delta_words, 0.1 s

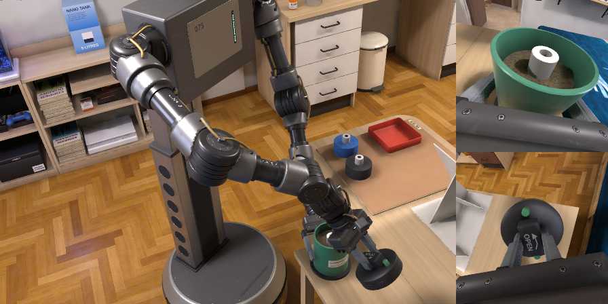R 262 995 780, 53 79 -31, -65 14 -74, 32. L 197 1160 943, 17 37 -91, -98 0 -19, 110. Base. Camera 1951, -6 62 78, 100 10 0

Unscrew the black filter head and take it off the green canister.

R up 1 tipaway 0 close 12 L up 1 tipaway 0
